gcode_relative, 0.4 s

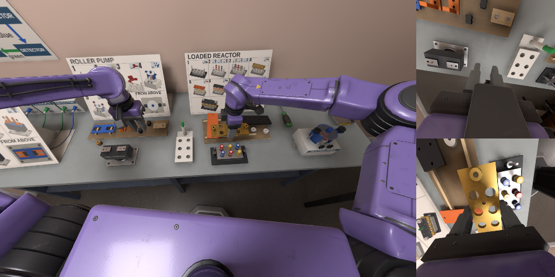R 477 -56 120, 1 0 -100, -99 -16 0, 58. L 425 308 161, 0 0 -100, 15 -99 0, 25. Base. Head 5 59. Camera 118 6 620, 52 5 -85, 9 -100 0

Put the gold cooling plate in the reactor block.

T1 G91 G1 X-22.5 Y-3.4 Z0.7 A0.0 B0.0 C0.0 S51.8
